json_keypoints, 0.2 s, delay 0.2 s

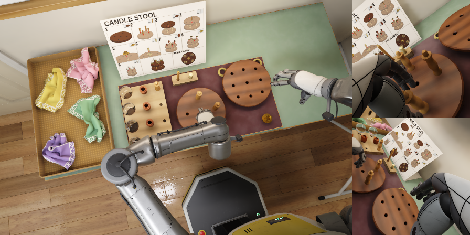R 530 -250 262, 0 0 -100, 87 50 0, 104, tips 9 -10 133, 25 112 135, 6 113 135, -11 113 131. L 533 42 83, 2 -1 -100, -100 0 -2, 48, tips 13 -19 134, 26 -83 136, 7 -83 135, -11 -44 71. Base. Camera 423 217 1087, 17 -6 -98, -30 -95 0
{"right": {"points": [530.5, -250.3, 381.6, 476.7, -280.9, 261.7, 583.8, -219.0, 261.6], "thumb": [8.8, -9.9, 133.1], "index": [24.9, 112.3, 134.9], "middle": [6.5, 112.7, 135.3], "ring": [-11.4, 113.1, 131.3]}, "left": {"points": [530.5, 43.0, 202.7, 499.2, 41.9, 82.0, 567.2, 42.0, 83.5], "thumb": [13.4, -18.7, 133.8], "index": [25.6, -83.1, 135.5], "middle": [6.5, -82.8, 135.1], "ring": [-10.7, -43.6, 71.0]}, "base": [0.0, 0.0, 0.000]}

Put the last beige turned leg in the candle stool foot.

{"right": {"points": [530.4, -250.2, 381.7, 476.6, -280.9, 261.8, 583.7, -219.0, 261.7], "middle": [6.5, 112.7, 135.4]}, "left": {"points": [536.3, 46.5, 265.1, 505.1, 45.4, 144.4, 573.2, 45.6, 146.0], "thumb": [13.2, -18.8, 133.8], "index": [25.6, -83.0, 135.5], "middle": [6.5, -82.9, 135.0], "ring": [-10.7, -43.6, 71.1]}}
